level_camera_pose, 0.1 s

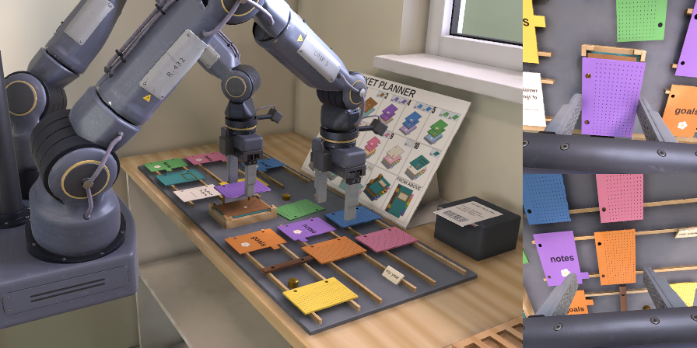R 143 442 1021, 0 100 0, 49 0 -87, 83. L -41 467 1184, -1 100 0, 48 0 -87, 69. Base. Camera 552, 0 35 94, 100 -1 0
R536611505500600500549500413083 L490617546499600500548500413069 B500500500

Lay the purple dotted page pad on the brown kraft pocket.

L490618546499600500548500413061
